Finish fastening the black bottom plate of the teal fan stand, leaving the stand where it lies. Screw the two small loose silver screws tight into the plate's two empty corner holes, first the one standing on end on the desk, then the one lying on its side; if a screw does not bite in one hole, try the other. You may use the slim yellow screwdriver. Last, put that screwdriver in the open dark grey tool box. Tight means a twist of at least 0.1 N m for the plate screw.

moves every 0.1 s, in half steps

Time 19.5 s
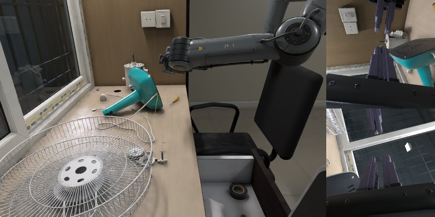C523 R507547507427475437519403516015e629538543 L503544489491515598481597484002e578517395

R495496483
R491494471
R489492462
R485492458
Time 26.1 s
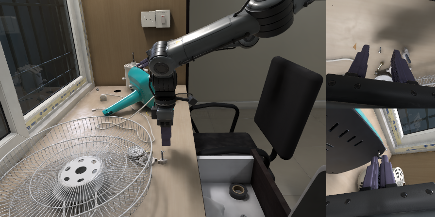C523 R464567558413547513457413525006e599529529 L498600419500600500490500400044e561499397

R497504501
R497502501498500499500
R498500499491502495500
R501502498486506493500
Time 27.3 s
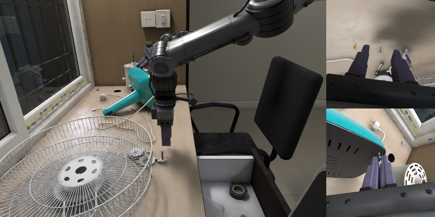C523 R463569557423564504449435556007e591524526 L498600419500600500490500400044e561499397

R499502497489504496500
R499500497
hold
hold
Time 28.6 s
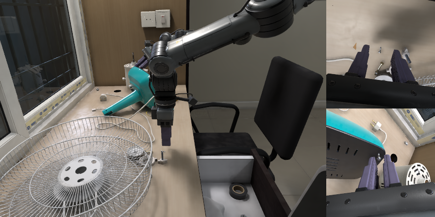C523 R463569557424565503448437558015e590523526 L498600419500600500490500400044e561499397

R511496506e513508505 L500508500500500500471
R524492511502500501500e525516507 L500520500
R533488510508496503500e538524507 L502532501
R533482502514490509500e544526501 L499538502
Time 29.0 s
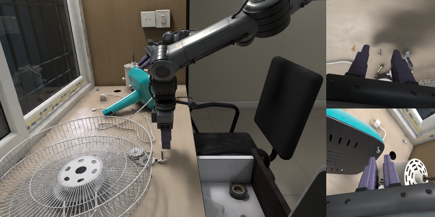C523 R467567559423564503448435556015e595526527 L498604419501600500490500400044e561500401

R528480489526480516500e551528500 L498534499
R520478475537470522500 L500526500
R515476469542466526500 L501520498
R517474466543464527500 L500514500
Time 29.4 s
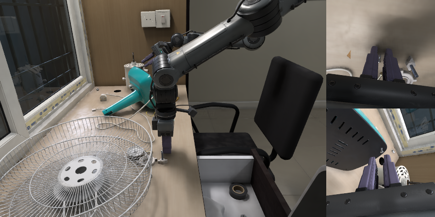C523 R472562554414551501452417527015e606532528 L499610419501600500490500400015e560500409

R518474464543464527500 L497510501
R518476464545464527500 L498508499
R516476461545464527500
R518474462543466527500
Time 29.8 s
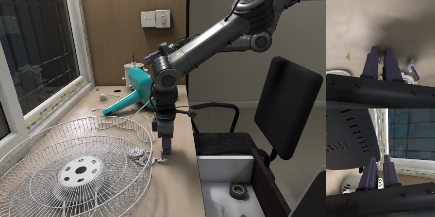C523 R477556546406533491468406484015e616536534 L498611419501600500490500400015e559499415

R518474462543464527500
R519474460543464529500
R521474461541464528500
R522476459541462528500
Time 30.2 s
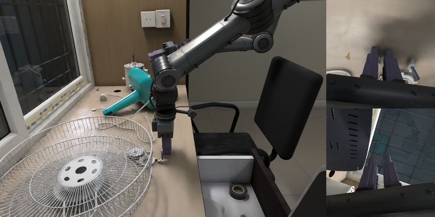C523 R481551538405520476493412453015e622537545 L498611419501600500490500400015e558499415

R521476459541462528500
R524474458541462528500
R525474456539460527500
R525476456538458529500
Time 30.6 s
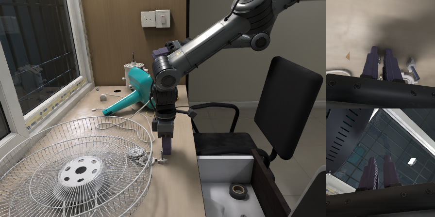C523 R487546527413511451532436430015e622535558 L498611419501600500490500400015e558499415

R527476457536458528500
R529476455535456528500
R530476453533454527500
R530476453530454528500
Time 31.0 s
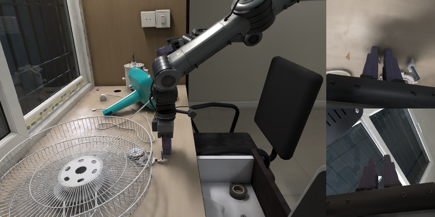C523 R493541518429510430562462431015e616530570 L498611419501600500490500400015e558499415

R532474452530452528500
R535474451528450527500
R536474449523446523500
R537476452520448522500
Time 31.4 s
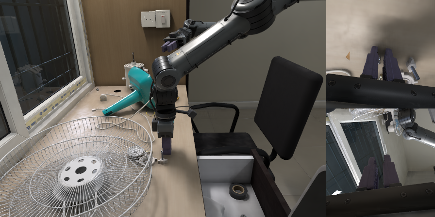C523 R502536506461515409591494460015e603521579 L498611419501600500490500400015e558499415

R529478462517456519500
R523484472511468510500
R509490486505484504500
R503498497502494501500
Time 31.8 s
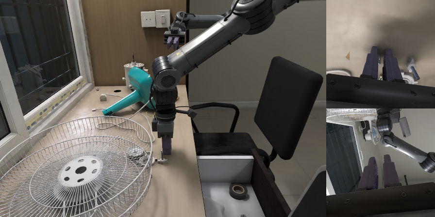C523 R507532500481520404598506482015e593514580 L498611419501600500490500400015e558499415

hold
hold
L500506500499500502485
R498498499
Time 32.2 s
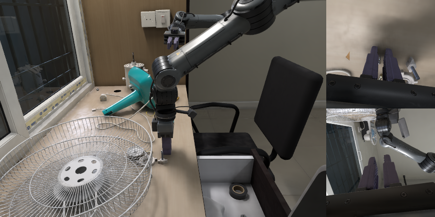C523 R508532499482521404598506483015e593514580 L498611419501600500490500401015e559499415

hold
hold
L504506500
hold
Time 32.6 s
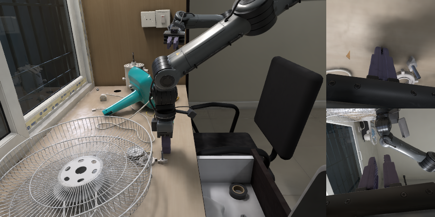C523 R507532499482521404598506483015e593514580 L498611419500600500490500401002e559500413

hold
L498494499501500503500e496498482
L503486499500500500500e499492463
L506476500501502498500
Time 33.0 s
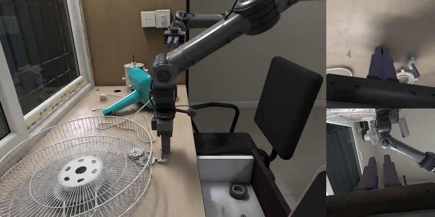C523 R507532499482521404598506483015e593513580 L498609419499600500490500401002e559499409

L504456506504506501500
L501434513507514505500
L499418525514530509500
L501408539519544511500
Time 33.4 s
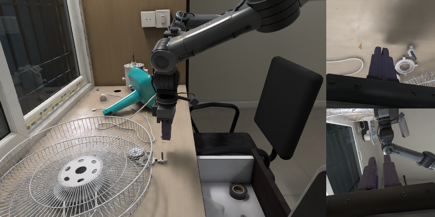C523 R507532499482521404598506483015e593513580 L498596422496600506477505403002e561495390

L502404546520550514500
L500406551522552516500e509464441
L504412559522554516500
L505422568520554516500
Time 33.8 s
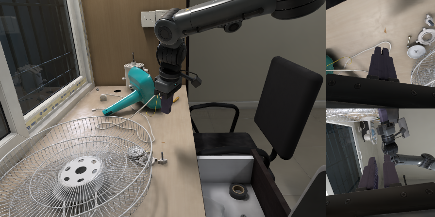C523 R507532499482521404598506483015e593514580 L499575433489597524441513421002e564488376

L508438584518554515500
L509448597517554517500
L510454602517554517500
L510456602515554518500
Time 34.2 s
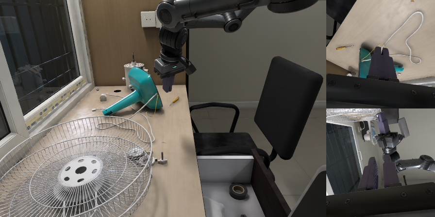C523 R507532499482521404598506483015e593514580 L500564451490592538415512449002e561486378

L510456602515554518500
L514458601515554516500
L515458599513554517500e471480551
L512460594511552517500e471474555
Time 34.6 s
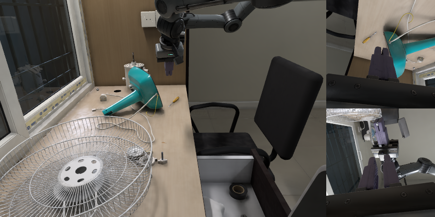C523 R507532499482521404598506483015e593514580 L503555473497586551401503489002e556483388

L507466573510540512500
L505478549507526509500
L504490523503514503500
L502498507502504501500
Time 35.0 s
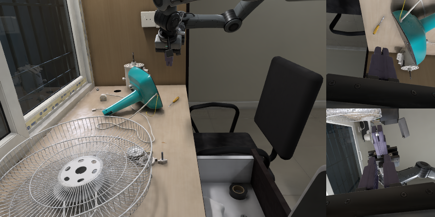C523 R508532499482521404598506483015e593513580 L505548488505583556402494517002e552480396

L500500500
hold
R500502500
R498508495
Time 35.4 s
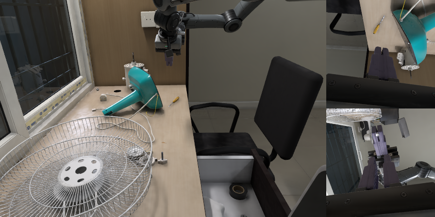C523 R507532499482521404598506483015e593513580 L505548488504582557402494517002e552480396

R497514486
R496522477
R493528474
R493528474
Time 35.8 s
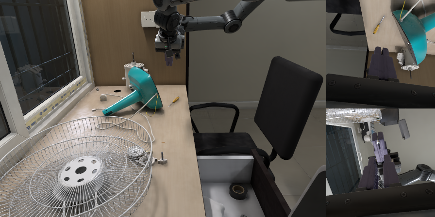C523 R506537495482521404598506483015e591514577 L505548488504582557402494517002e552480396

R492524476
R494520481
R499514487502500501500
R499508491
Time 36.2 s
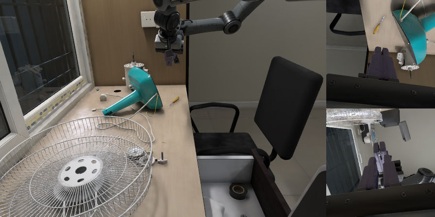C523 R505541491482521404598506483015e590515574 L505548488504582557402494517002e552480396

R498504495
hold
hold
R502502501500500500484
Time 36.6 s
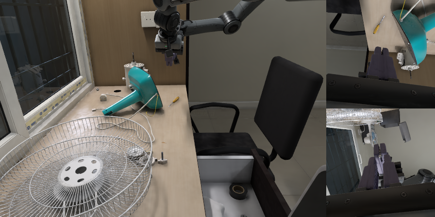C523 R505542490482521404598506483015e589515573 L505548488504582557402494517002e552480396

hold
R500500500
hold
hold
hold
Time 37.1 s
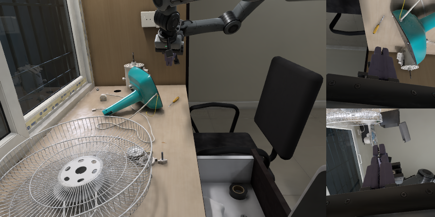C523 R505542490483521404598506483006e589515573 L504548488504582557402494516002e552480396

L502502501498502499516
hold
L500500500500500500500
hold
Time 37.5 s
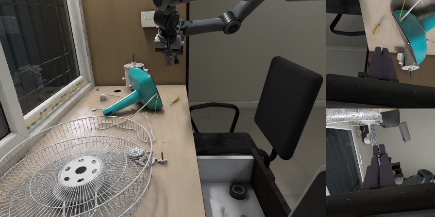C523 R505542490482521404598506483006e589515573 L504548488505583556402494517007e552480396

hold
L500500500
hold
hold
R504492508 L500492494500500500540
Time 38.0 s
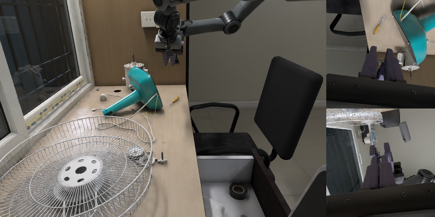C523 R505542490482521404598506483006e589515573 L505548487504583556402494517018e552480396

R504486518498502499500 L499486485498500499540
R498490533496512494500 L502490465492496499540
R490502543491522488500 L509500441485494499540
R482526549485534482500 L516518421478490496540
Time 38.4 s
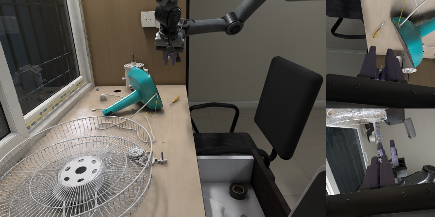C523 R504540497475519405597501475006e595517577 L505546480503586551401495515027e553478391

R474544552479546475500 L522532406470488495533
R473550556476550472500 L524538400467488496500
R472550558474548471500 L522536399469488497500
R471548555472548471500 L519536401468488499500e507478469
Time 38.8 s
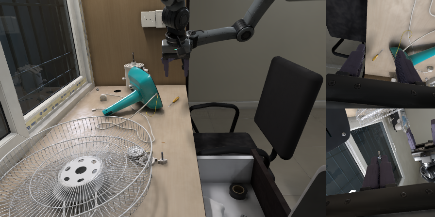C523 R499550509447512416580475445006e609526573 L511554458502595531400500506060e556477382

R474548554471546470500 L519536401468488499500e504470472
R476548553469544469500 L521534401468488499500e505472476
R476546553466544471500 L522534406470488500500e506478479
R477544551464542470500 L515526425476492502500e503482486
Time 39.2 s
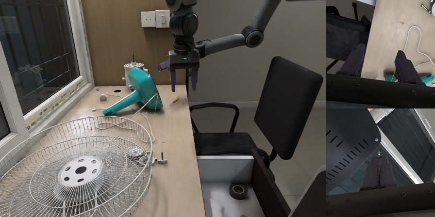C523 R493561521424510436550445433006e619533563 L515562437501600508400501496060e557471376

R479548552465540468500 L511518447483494500500e500486494
R479544552464540470500 L505508474491496501500
R479544550462540471500
R483546547462538471500
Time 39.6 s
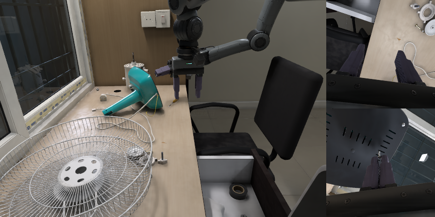C523 R489570531412514455518422440006e622536552 L517564430500600500400500493060e558469375

R483546547462538469500
R485544548460538470500
R485544546459536472500
R486546544460536470500
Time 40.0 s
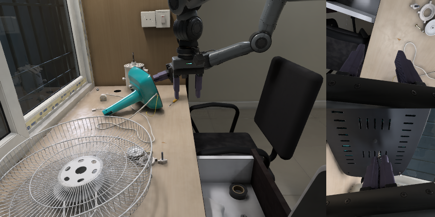C523 R485581543406526478481406471006e619537543 L517564430500600500400500493060e558469375

R485542546460536470500
R486544544459536472500
R489544543459538472500
R489544543459538472500
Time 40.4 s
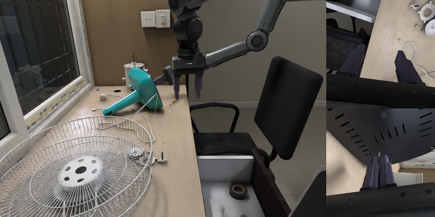C523 R482591553410542493457410510006e613535536 L517564430500600500400500493060e558469375

R489544541459536472500
R489542541461536473500
R490540539463536474500
R493534530468528478500
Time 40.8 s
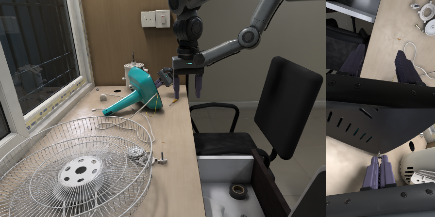C523 R479601562420559502449429548006e602531535 L517564430500600500400500493060e558469375

R497524520476520483500
R498512510488512491500
hold
hold
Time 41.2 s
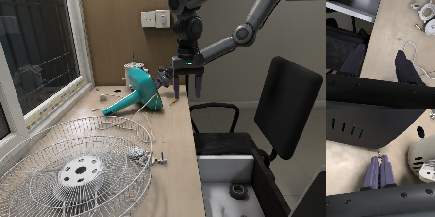C523 R479604564425566502449439561006e597528535 L517564430500600500400500493060e558469375

R502500501
hold
R496500499
R493500495
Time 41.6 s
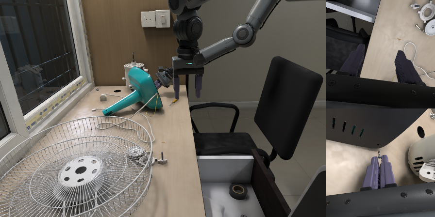C523 R479604564424566502449439561006e597528536 L517564430500600500400500493060e558469375

R493498491
R493496491
R492498493
R492504497
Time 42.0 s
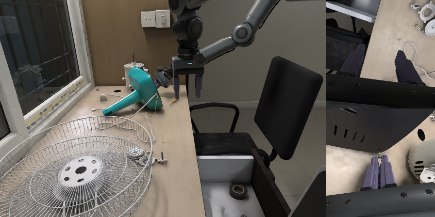C523 R477604562425566502449439560006e595528535 L517564430500600500400500493060e558469375

R495506502
R499506504
R499506504
R497506503
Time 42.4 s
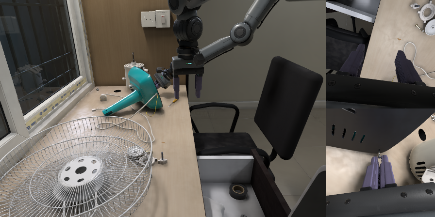C523 R476605563424566502449439560006e594527537 L517564430500600500400500493060e558469375

R496504500
R498502499499500497500
R499500497493502495500
R497500497486504493500
